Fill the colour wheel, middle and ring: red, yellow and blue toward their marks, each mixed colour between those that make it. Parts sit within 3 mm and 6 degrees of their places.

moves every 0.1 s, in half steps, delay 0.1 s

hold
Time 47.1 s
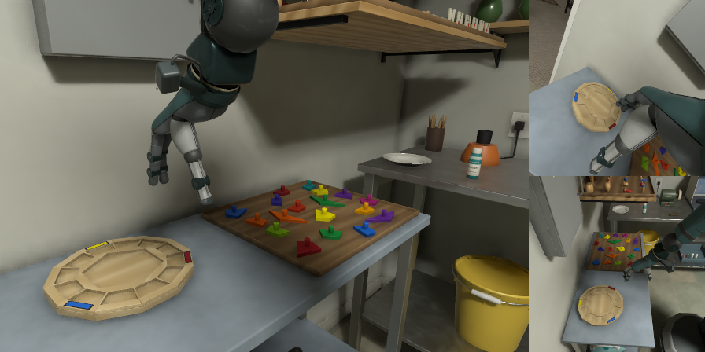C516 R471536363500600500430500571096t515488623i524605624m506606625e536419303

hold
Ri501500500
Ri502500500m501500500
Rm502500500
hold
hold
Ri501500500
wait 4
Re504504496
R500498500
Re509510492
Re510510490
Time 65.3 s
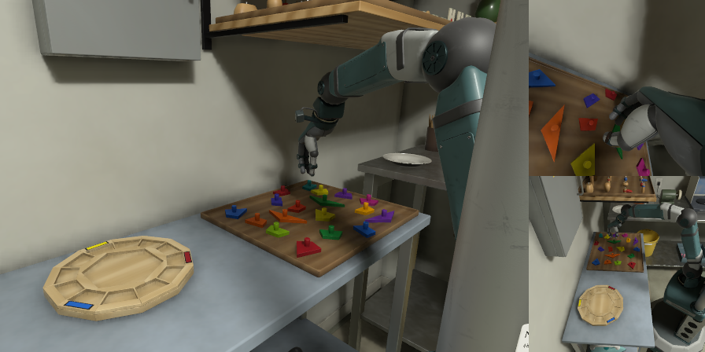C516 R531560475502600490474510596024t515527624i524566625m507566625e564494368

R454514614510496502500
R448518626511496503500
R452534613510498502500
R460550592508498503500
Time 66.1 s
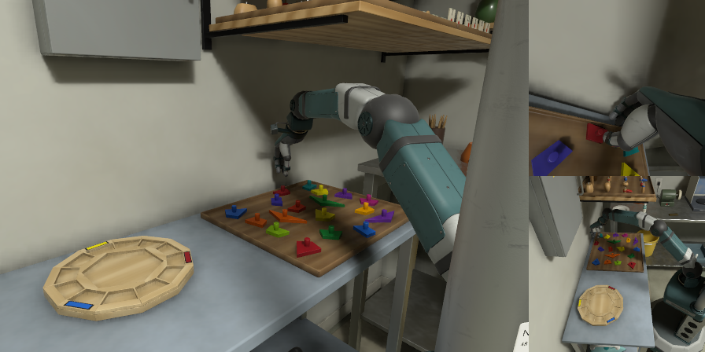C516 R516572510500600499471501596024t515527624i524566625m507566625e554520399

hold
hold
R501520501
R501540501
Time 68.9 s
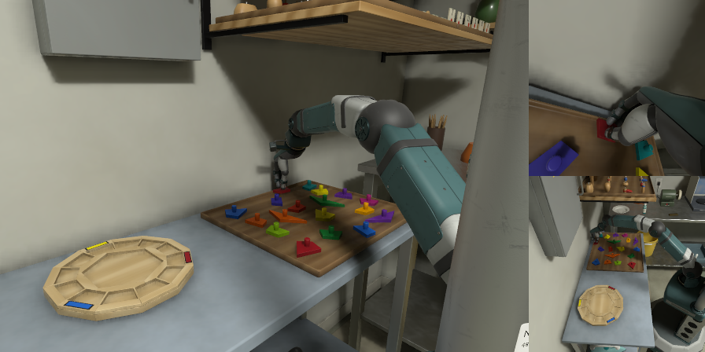C516 R516581511500600500471500596005t515535625i524553625m506557626e553521400

R501458501
R500464500
R500478500
R500490500
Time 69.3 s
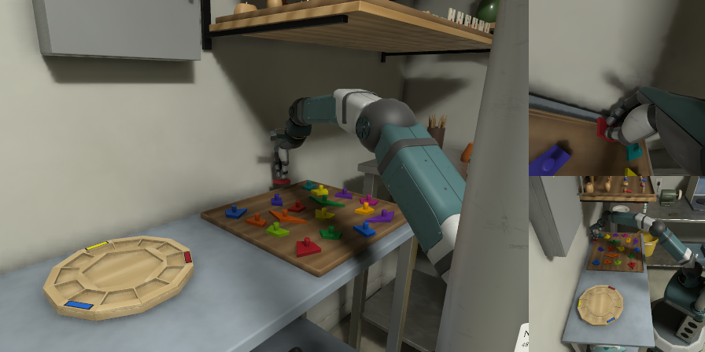C516 R516573512500600500471500596005t516535625i524553625m506557626e554521400

hold
hold
R499490496
R495482491497502503500
R484482474491510508500
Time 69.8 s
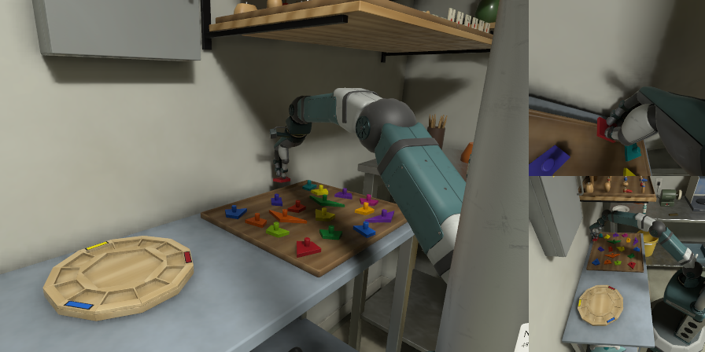C516 R516572511500600500471500596005t516535625i524553625m506557626e553520400

R470488454485520514500
R452496428477530519500
R435500407471540524500
R426500394465546524500
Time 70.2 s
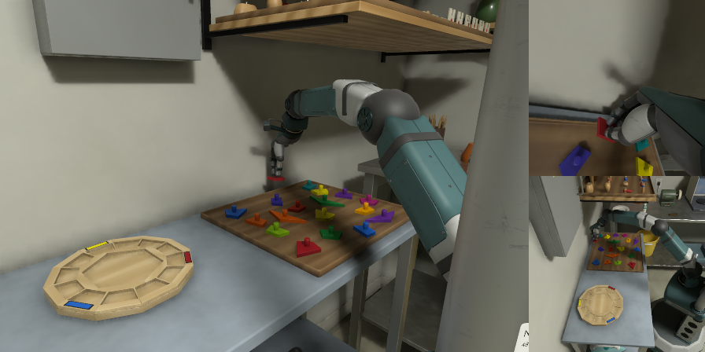C516 R508570500488599488486510599005t516535625i524553625m506557626e552513393

R426494386462548521500
R426494386463550519500t499505499m500495498
R425498384463550516500
R423502383463550510500
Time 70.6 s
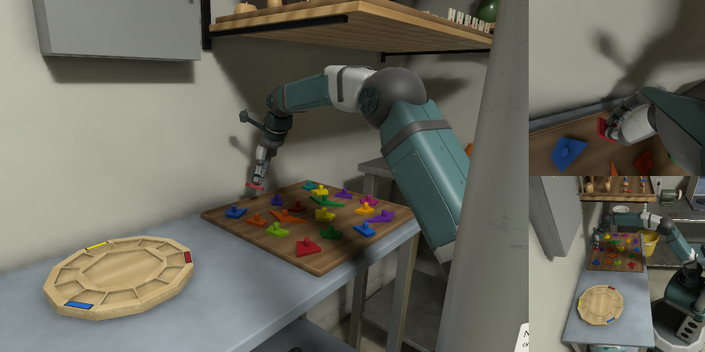C516 R493569476466590473517534592005t515535625i524553625m506557626e548506382

R422502381464550506500
R422500381466548502500
R422496381469548499500
R425498381472548493500
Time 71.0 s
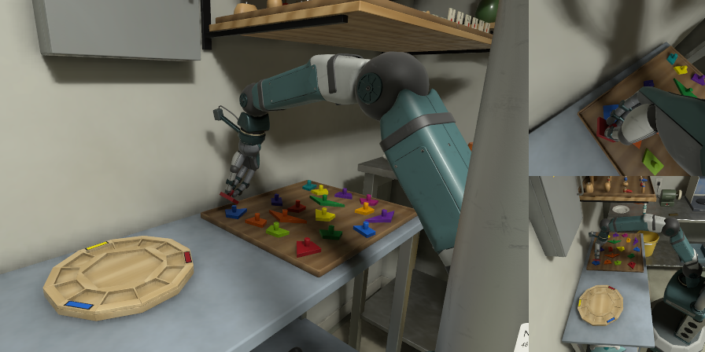C516 R477569452452581467544555571005t515535625i524553625m506557626e543503374

R426500383473546489500
R425504379476546486500
R422504378481544482500
R419500375484544480500
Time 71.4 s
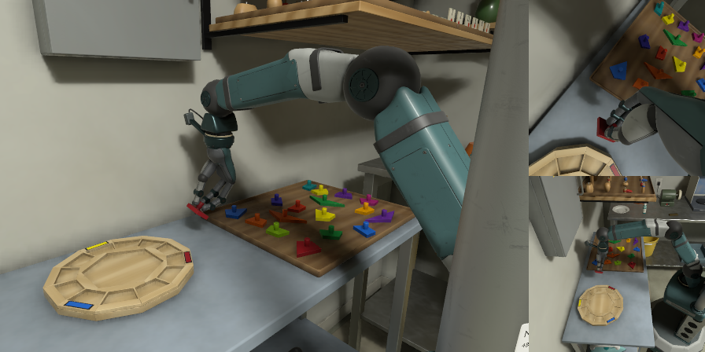C516 R462570428447579471568561542005t515535625i524553625m506557626e536503367

R419502378487542477500
R425512390491538476500
R434522406495532477500
R451532433498522483500
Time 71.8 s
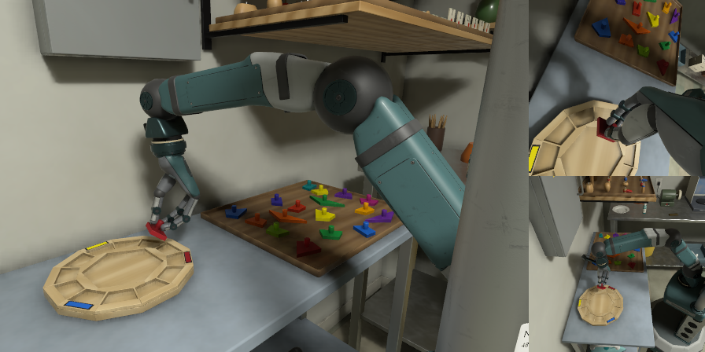C516 R446571405452586479585551515005t515535625i524553625m506557626e523509362

R469536458499512490500
R486532483500506497500
R496524496
R501520501500500500500
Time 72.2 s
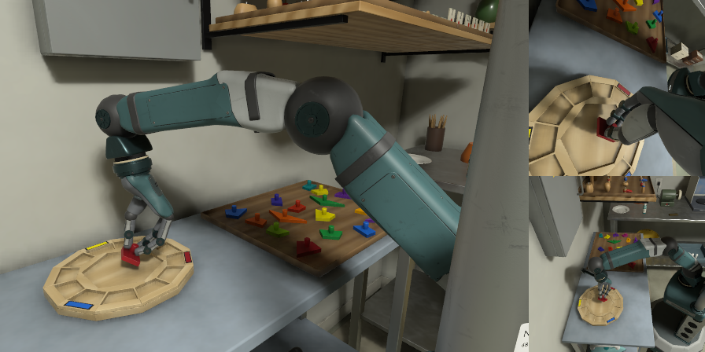C516 R440578397456588484589545507005t515535625i524553625m506557626e519512361

R500516500
R492514497500498500500
R486512494
R485510492500498500500
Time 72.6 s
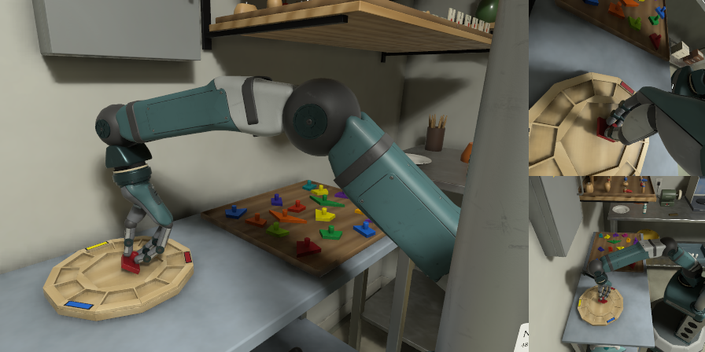C516 R440581396457589483589545507005t515535625i524553625m506557626e518513361

R485510492500498500500
R490508495
hold
hold
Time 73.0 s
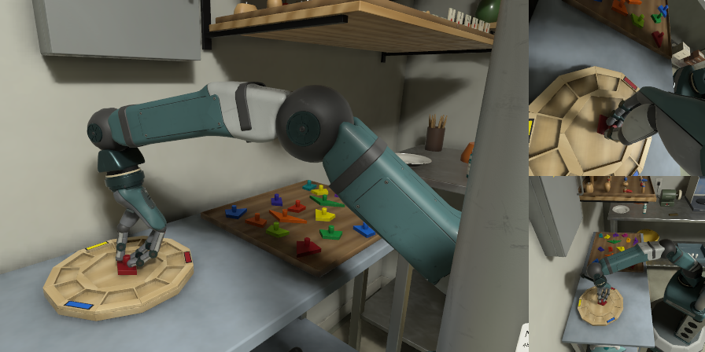C516 R438582395457589483589545508006t515533626i524552624m506556626e516515361

R497498500t499506498m500497499
R497492500t500502499m500499499
R497490500t500498500i500501500m500501500
R501488501t500496500i500503500m500503500
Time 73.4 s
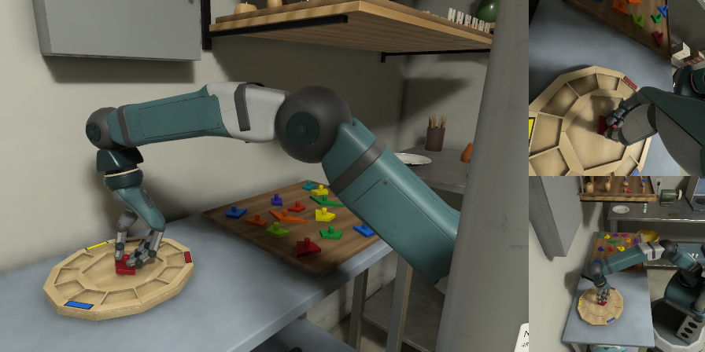C516 R437581395457589483589545509006t515534625i524553625m506556626e516515361

R503482500500498500500t500494500i500505500m500505500
R503474500500496503500t500492499i500511500m500510499
R500472500500486506500t500496500i500510501m500508500
R501476501500474511500t500499500m500504500
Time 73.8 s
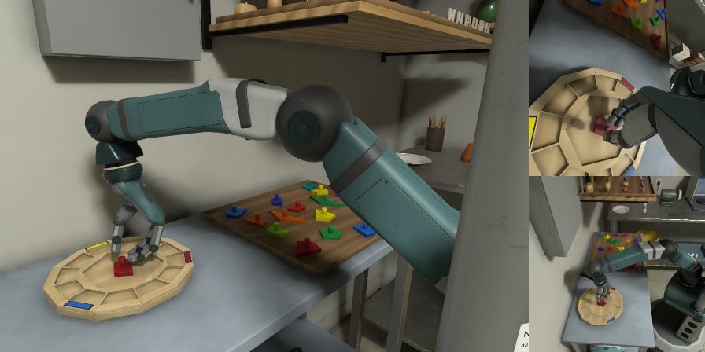C516 R437577395456588482588546511021t515526625i524561625m506564625e517514361

R501486504499454517500m500501500
R501496504502438523500t500501499i500501500
R500502506505426526500t500501499i500501500
R498502504509420527500
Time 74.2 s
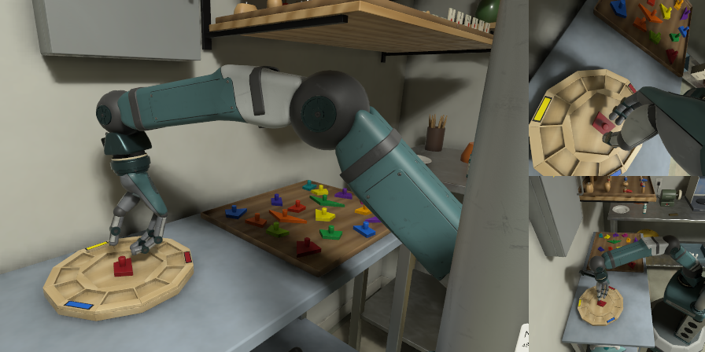C516 R437575395455582466573556539024t515527625i524565625m506566625e523508359

R498498504513418526500
R499498501516418523500
R496498501522416521500
R496498501526416519500
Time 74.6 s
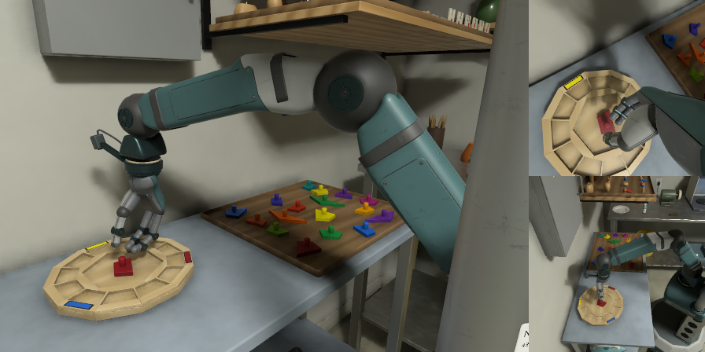C516 R437575395466580450528559575024t515527624i524566625m506566625e529503358

R496498498529416517500
R497498497533416515500
R496498496538416514500
R497498494541418511500
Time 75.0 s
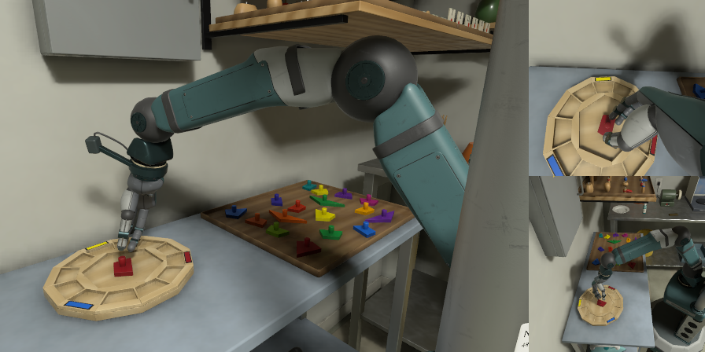C516 R437575395486587453471542586024t515527624i524566625m506567625e534499355

R496496493542418510500
R496498490546422509500
R496498490545428507500
R497500491541440506500
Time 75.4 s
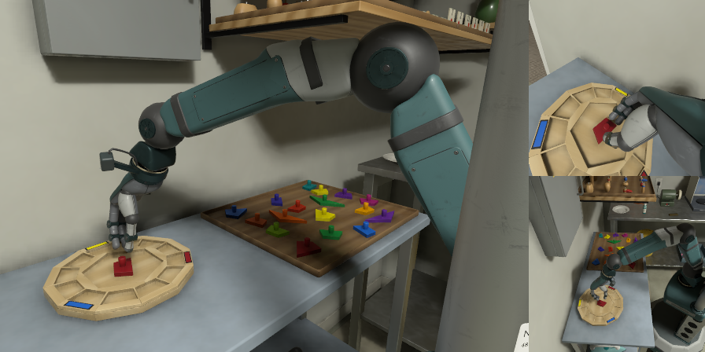C516 R437575394500598479425514564024t515527624i524566625m506567625e538497352

R499500496530456502500
R502498496520472501500
hold
R500500497503496500500
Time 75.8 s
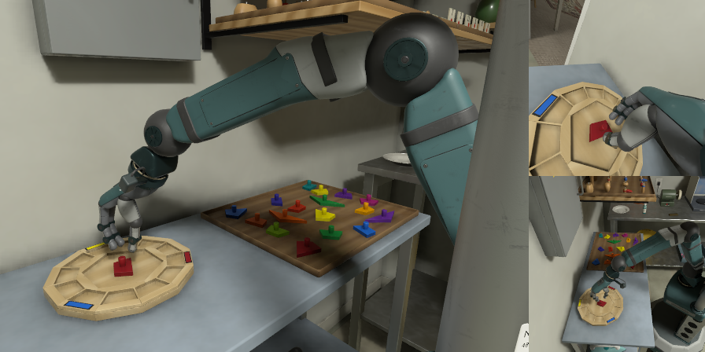C516 R437575394502600498410503544024t515527624i524566625m506567625e540496351

hold
hold
R497518497
R494536497
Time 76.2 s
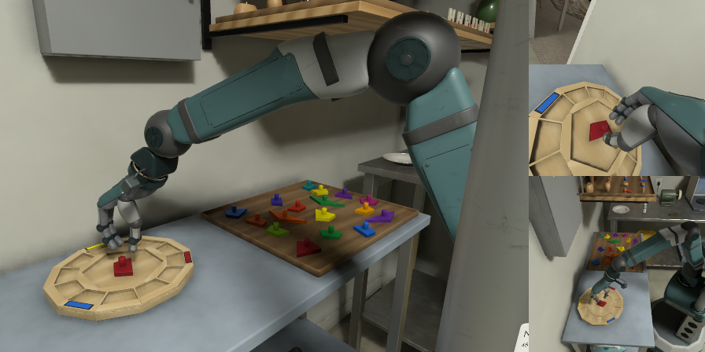C516 R436575394502600499409502542024t515527624i524566625m506567625e540496351

R494540497500498500500
R496528498
R499514499
hold
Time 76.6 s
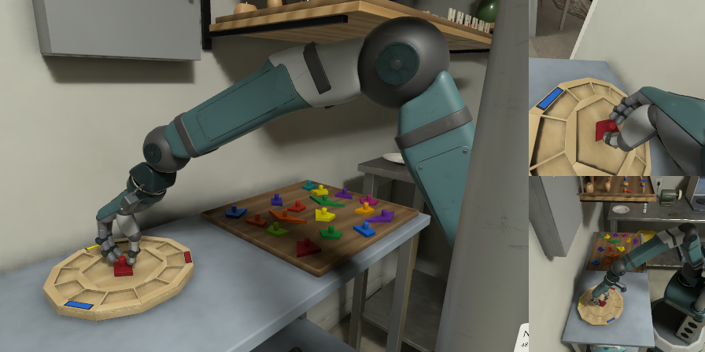C516 R435582393502600499409502541024t515527624i524566625m506567625e537497351

hold
Rt500504500i500495500m500495500
hold
R500498503t500504500i500495500m500495500
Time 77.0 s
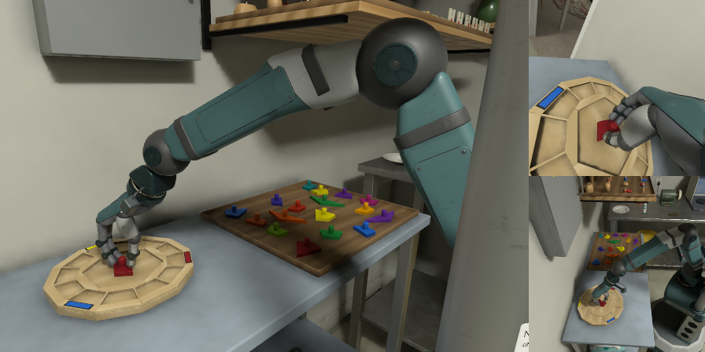C516 R435582393502600499409502541020t515529624i524564626m506564625e537497351

Rt500504500i500495500m500495500
Ri500495500m500495500
Rt500503500i500494500m500495500
Rt500504500i500494500m500495500
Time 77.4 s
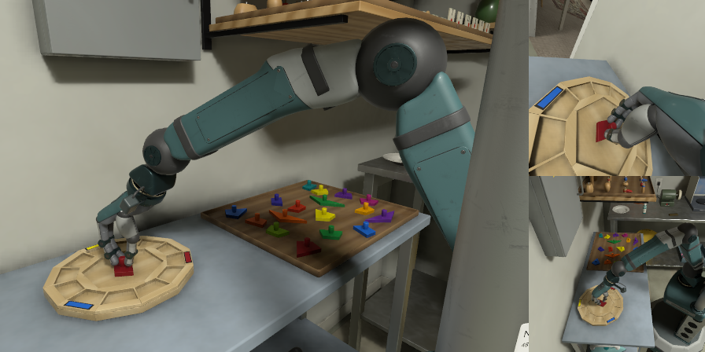C516 R435582394502600499409502541009t516533624i524557626m506557625e537497351

Rt500502500i500494500m500495500
Ri499498499m500499499
Rt500504499i499498499m500499499
hold
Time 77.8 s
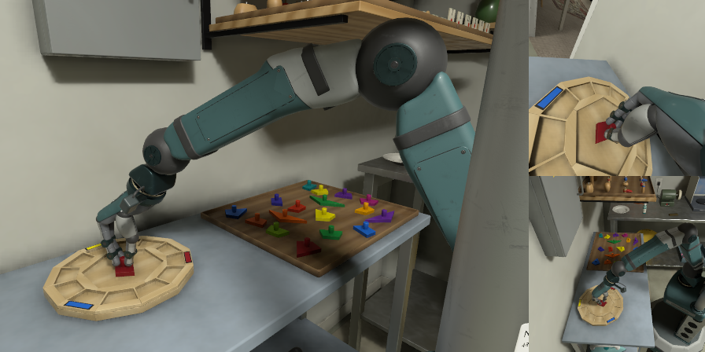C516 R435582394502600499409502541007t515533625i524554626m507555625e537497351

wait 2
R501494499
R504488499
R513480502500502500500
R527478508501504501500
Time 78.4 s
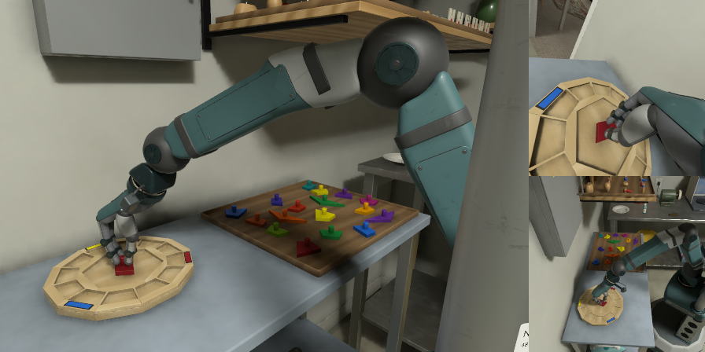C516 R436580393502600499409502541006t515534625i524555626m507556626e539496351

R550484519501508501500
R575492528501512501500
R589500534501514501500
R589504534503514503500
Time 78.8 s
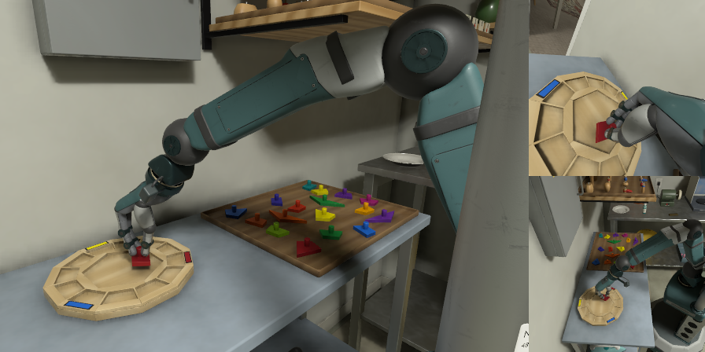C516 R447578398500600500412500547006t515534625i524555626m507556626e549492349

R568506526501512501500
R546506517
R522504509
hold
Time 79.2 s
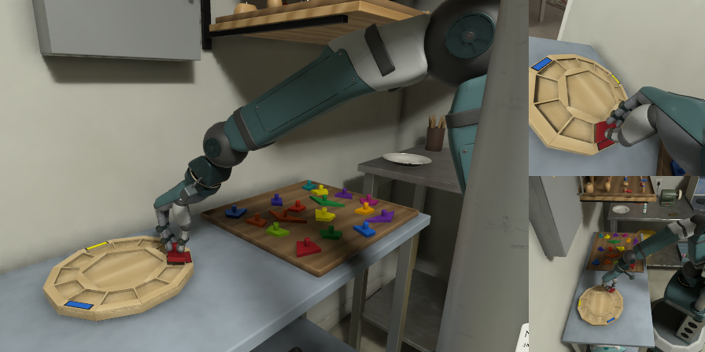C516 R459579402499600501415499553006t515534625i524555626m507556626e555490347

R501500501500500500500
hold
hold
R499502501499502499500
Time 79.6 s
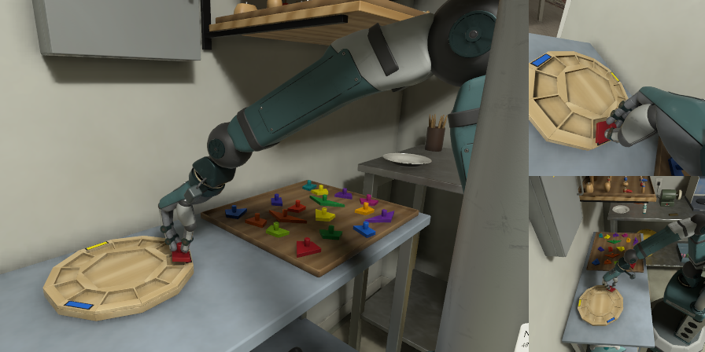C516 R460579402499600501415499553006t515534625i524555626m507556626e555490347

R499508501
R499512501
R499512501
R494508500
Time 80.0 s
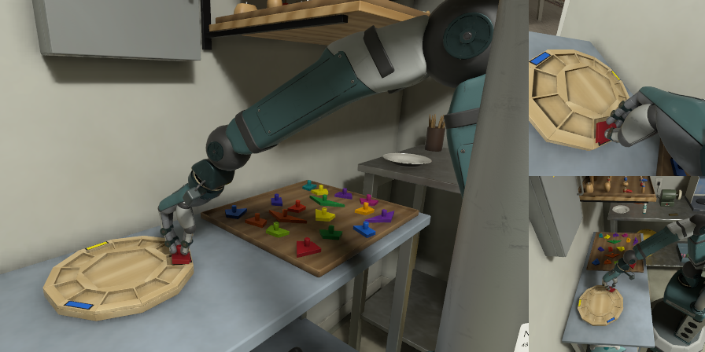C516 R460580402499600500416499554006t515534624i524555626m507556625e554490347

R492506500500500500500
R489502497500498500500
R485500495
R485500495500498500500
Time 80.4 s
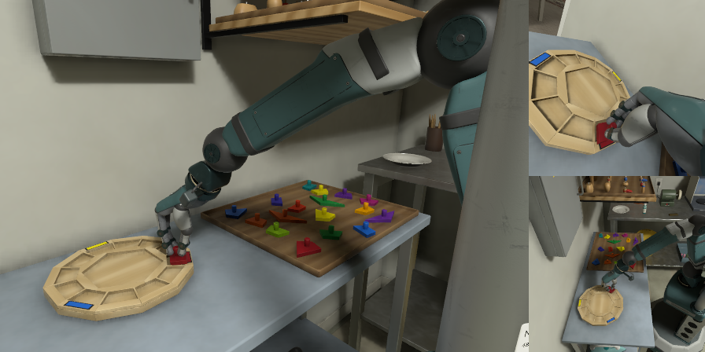C516 R457581402500600500415500553006t515534624i524555626m507556625e552491348

R489500497
R496502498
R499506499501500501500t502504499
R500508500
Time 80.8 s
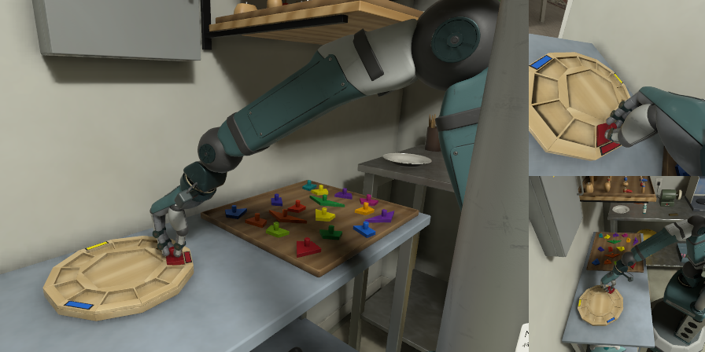C516 R456581401499600500415500552007t514533625i524554626m507555625e551491348

hold
hold
hold
Rt501502500
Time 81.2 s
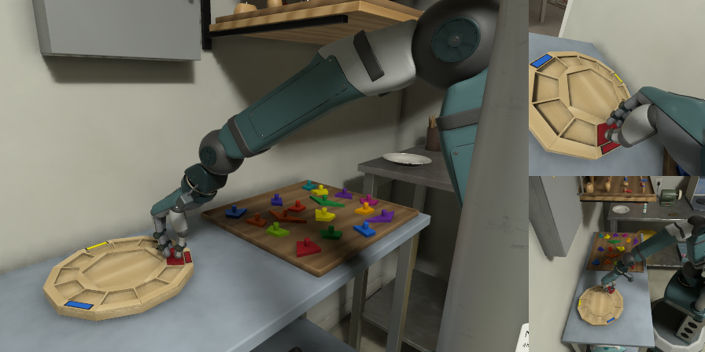C516 R456582401499600500415499552007t514533625i524553626m507555625e551491348

R499502501t500501500i500501500m500499500
Rt500498500i500502500m500502500
R499500501t500496500i500505500m500505500
Rt501492499i500513500m500512500
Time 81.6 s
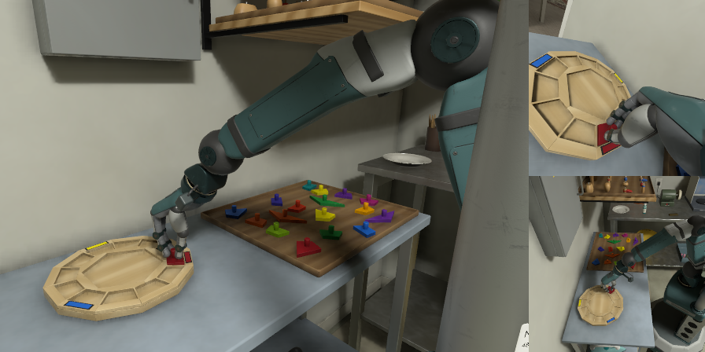C516 R456582402499600500415499552011t514530625i524555625m507557625e551491348

Rt501492499m500509500
Rt501497500i500508500
Rt500502500
R500498500
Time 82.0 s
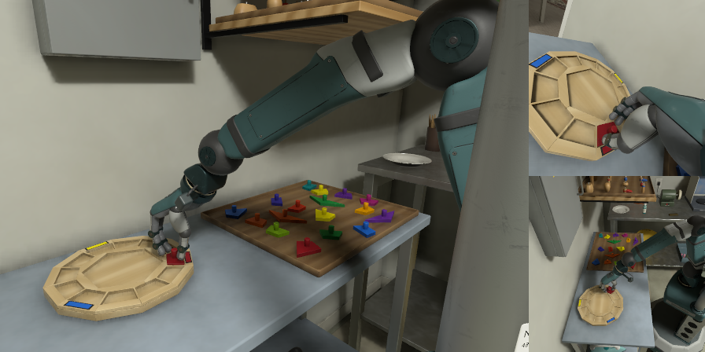C516 R456582402499600500415499552027t515525625i524566625m507566625e551491348

R500496500
R500484500
R503466500
R506450503500502500500
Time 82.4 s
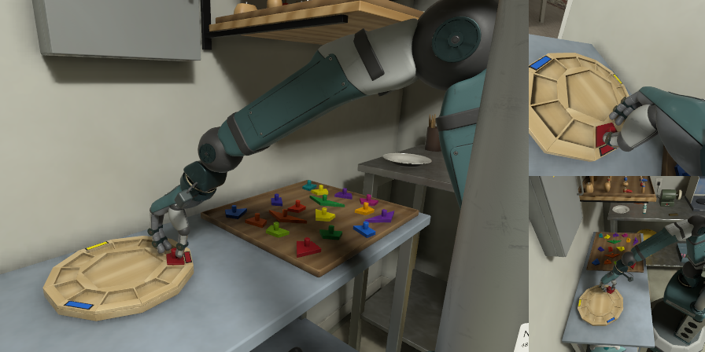C516 R456579402499600500415499552025t515527624i524567625m507566625e552491348

R511444509500504500500
R511454512
R508476506
R503494503
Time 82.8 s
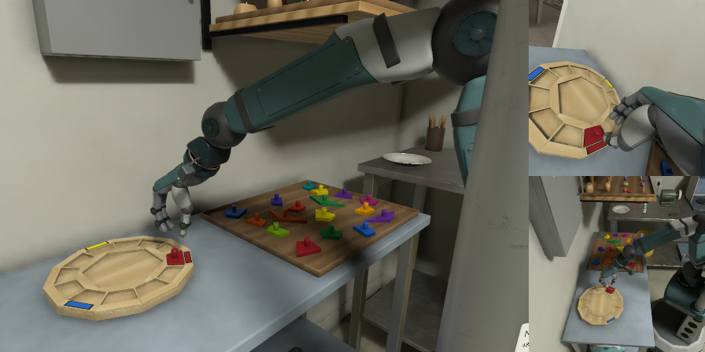C516 R458570403499600500416499554025t515527624i524567625m507566625e556490346

hold
hold
R511500512499504499500
R523500525499508499500
R545500548499514499500
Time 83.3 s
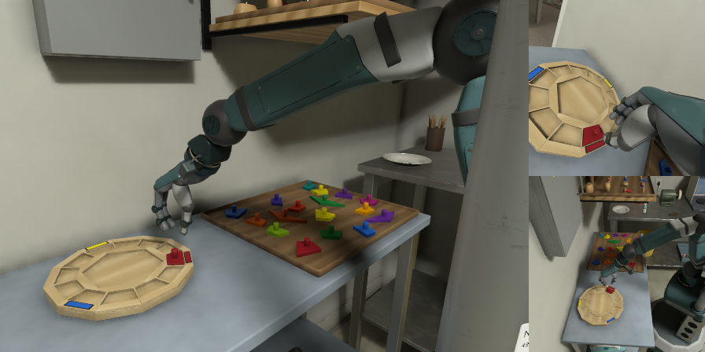C516 R459570404499600500416499554025t515527624i524567625m507566625e556490346

R564500569499520499500
R580498589497526497500
R588496604497528497500
R594496612499530496500
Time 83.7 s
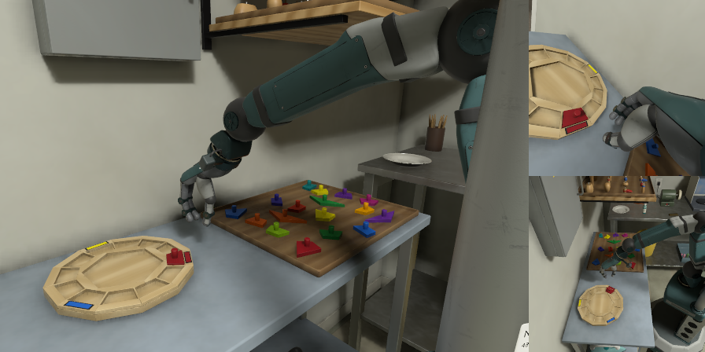C516 R470570416500600499424501565025t515527624i524567625m507566625e559489347

R595498617497530497500
R595500619496530496500
R593500624497530497500
R596502624497528497500
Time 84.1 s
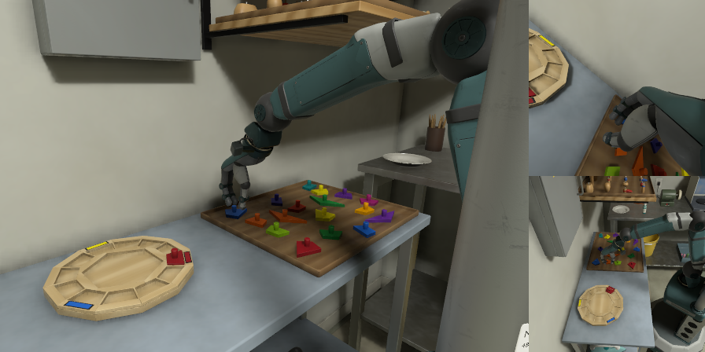C516 R490569441502600495442505581025t515527624i524567625m507566625e559491355

R598504622497528497500
R596506618497526497500
R595506617497526497500
R596504615497524497500
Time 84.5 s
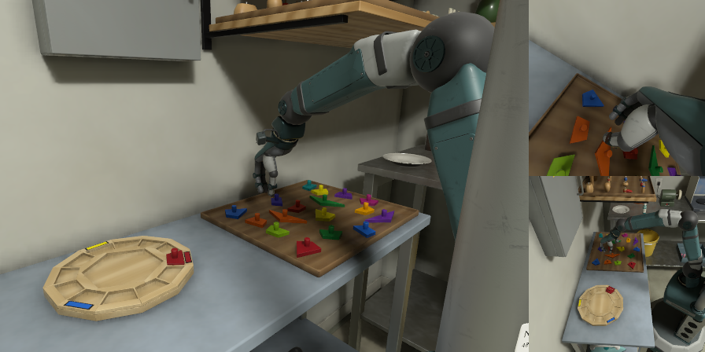C516 R508570465503600492458508591025t515527624i524567625m507566625e558495368

R601504617497524497500
R601500617499522499500
R599498615499522499500
R597500612497520497500
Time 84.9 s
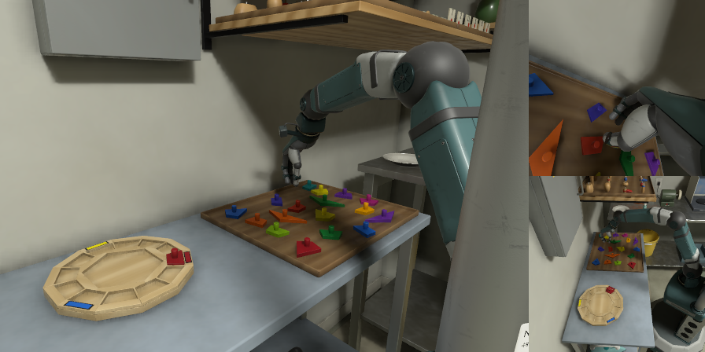C516 R526570488503599489474511596025t515527624i524567625m507566625e560504384

R592506608496518498500
R580506592499514499500
R565506576500512500500
R544506550500508500500
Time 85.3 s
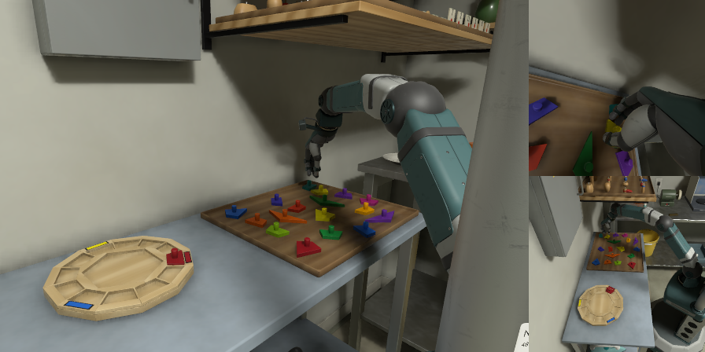C516 R542571506502599486484514598025t515527624i524567625m507566625e563515398

R524508529
hold
hold
R501500501
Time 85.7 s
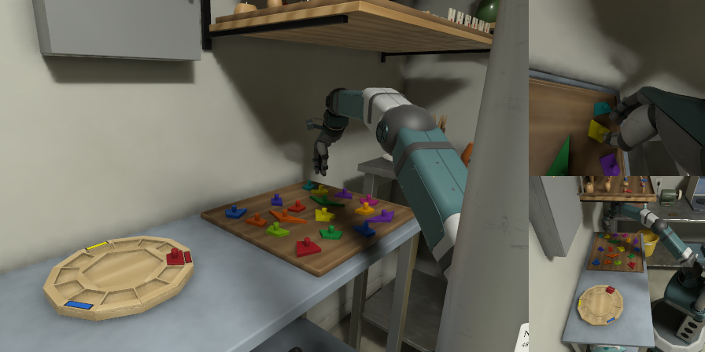C516 R548572513502599486488514598025t515527624i524567625m507566625e565524405

hold
hold
R502520496
R500540494
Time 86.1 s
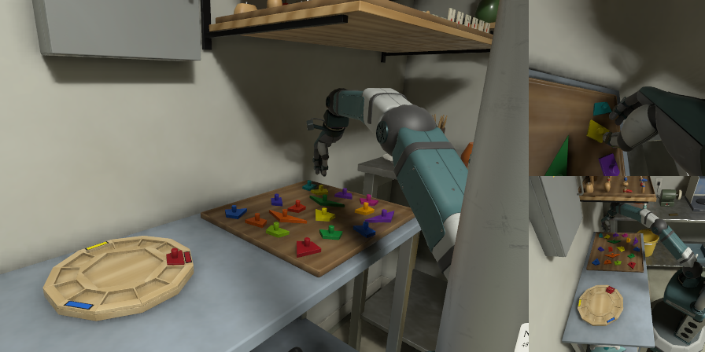C516 R548572513502599486488514598025t515527624i524567625m507566625e565524405

R500548494
R497544497
R499534499
R501526499
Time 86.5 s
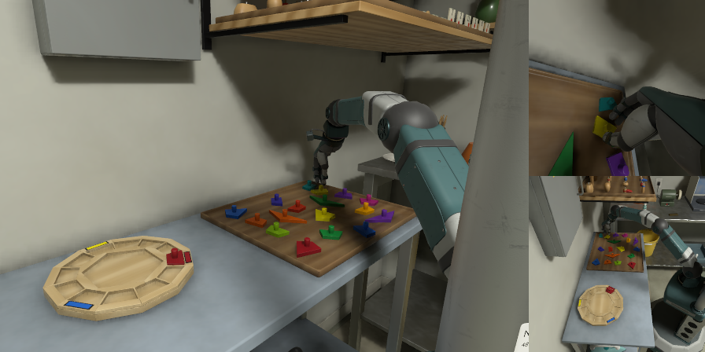C516 R548581512502599486488514598025t515527624i524567625m507566625e565522403

R503514500
hold
hold
Rt500505500i500495500m500495500
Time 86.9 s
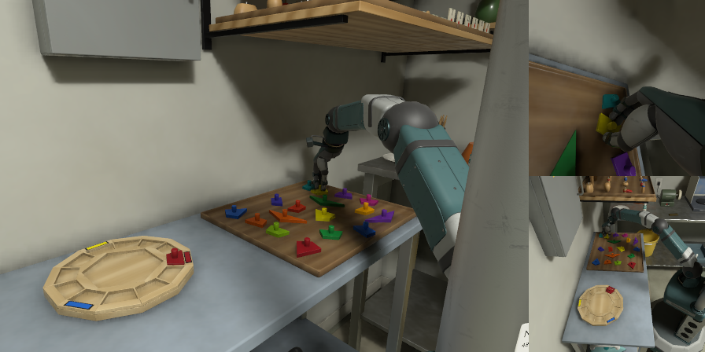C516 R548584512502599486488514598025t515527624i524567625m507566625e565522403

hold
Rt500505500i500494500m500495500
Rt500504500i500494500m500495500
Rt500504500i500494500m500495500
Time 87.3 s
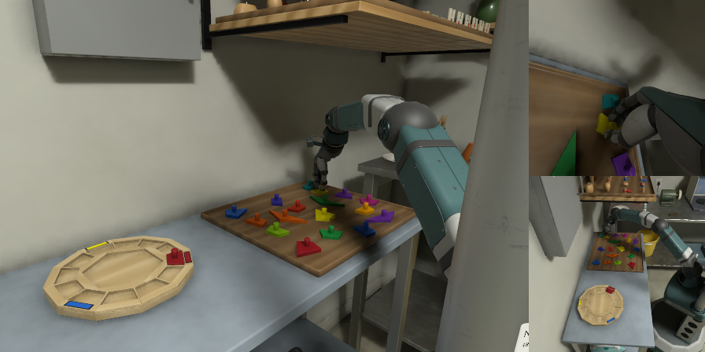C516 R548584512502599486488514598013t515532624i524560626m507560625e565522403

Rt500504500i500494500m500495500
Rt500504500i500494500m500494500
Rt500501499i500498499m500499499
Rt500505498i499498498m500499498
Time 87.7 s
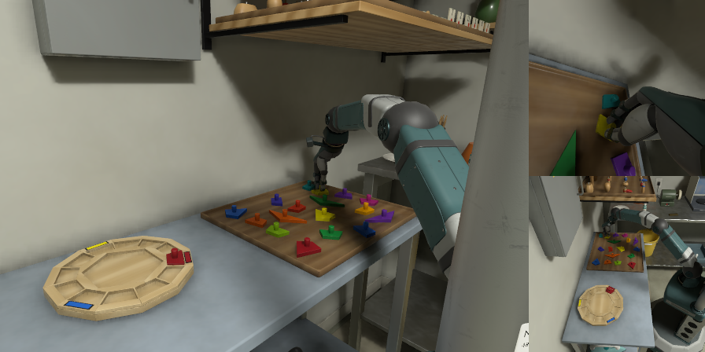C516 R548583512502599486488514598007t515534625i524555626m507556626e565522403

hold
Ri499499500
hold
hold
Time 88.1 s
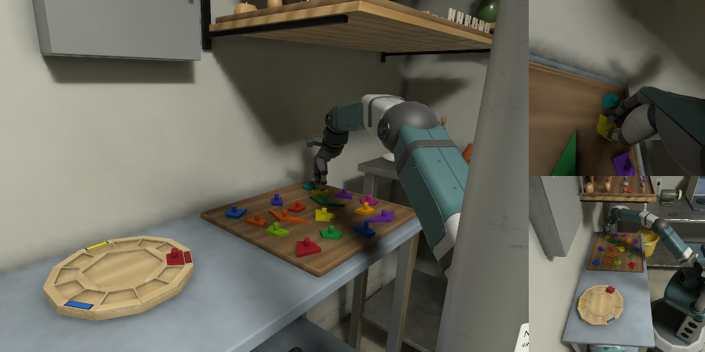C516 R548584512502599486488514598007t515535624i524556626m507557625e565522403

R499500501
R499498501
R499492501
R500484500
